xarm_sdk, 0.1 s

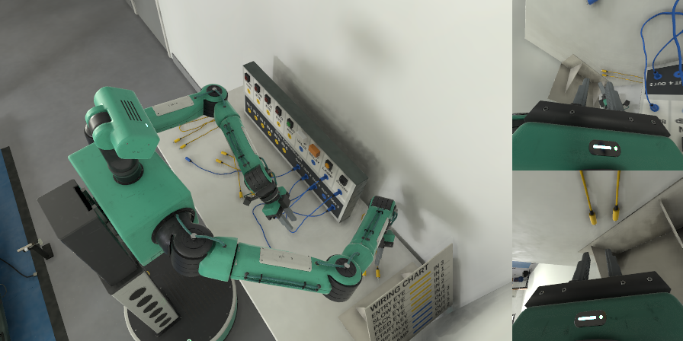R 584 -554 906, -47 -43 -77, 67 -74 0, 30. L 419 -292 1026, 18 -65 -74, 87 46 -19, 32. Base. Camera -26 -627 2127, 37 43 -82, 77 -64 0
right.set_servo_cartesian([583.7, -554.4, 905.9, -179.7, 39.7, 42.5])
right.set_gripper_position(231)
left.set_servo_cartesian([418.9, -292.0, 1025.6, -165.7, 40.2, 126.9])
left.set_gripper_position(244)
base.move(0.0, 0.0, 0.0)

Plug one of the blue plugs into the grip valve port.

right.set_servo_cartesian([583.8, -554.3, 906.0, -179.7, 39.7, 42.5])
left.set_servo_cartesian([402.9, -296.6, 1012.5, -168.2, 40.0, 117.4])
base.move(-0.1, 0.0, 0.0)
